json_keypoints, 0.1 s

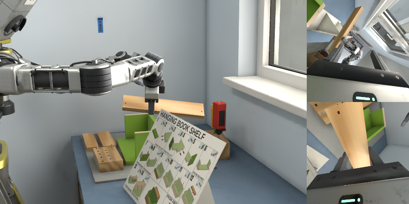R 555 -85 258, 15 58 -80, 28 75 59, 59. L 590 78 346, 21 -96 -17, 50 -4 87, 82. Base. Camera 80 -1555 613, 30 93 -22, 95 -32 -3
{"right": {"points": [537.4, -154.2, 354.2, 543.8, -115.1, 234.2, 566.3, -55.4, 281.0]}, "left": {"points": [564.2, 193.3, 367.0, 615.0, 75.6, 390.5, 564.4, 80.1, 302.4]}, "base": [0.0, 0.0, 0.000]}

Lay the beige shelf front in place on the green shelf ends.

{"right": {"points": [533.9, -165.6, 396.1, 543.7, -100.6, 289.9, 566.8, -58.9, 340.2]}, "left": {"points": [564.5, 193.4, 367.2, 615.5, 75.8, 390.7, 564.7, 80.1, 302.7]}}
